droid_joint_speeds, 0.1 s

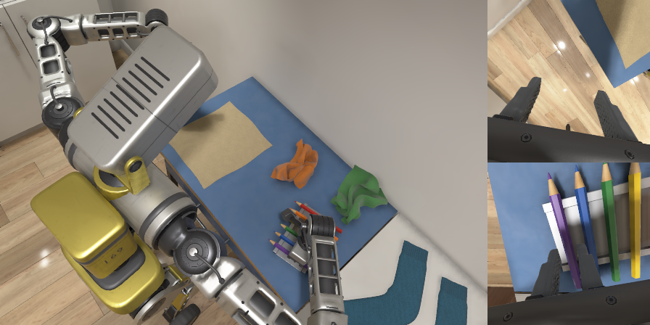R joints 110 92 -123 129 -99 80 -60, 295 -364 853, 0 0 -100, 99 13 0, 22. L joints 95 70 -89 109 -86 95 -16, 405 327 953, 0 0 -100, -82 -57 0, 70. Torso joints 370. Base. Camera -84 -361 1789, 45 28 -85, 67 -73 11

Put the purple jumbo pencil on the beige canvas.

[-0.07, -0.03, -0.04, -0.02, -0.06, -0.10, 0.01, 0.80, 0.00, 0.00, 0.00, 0.00, 0.00, 0.00, 0.00, 0.36, 0.000, 0.000, 0.000, 0.00]
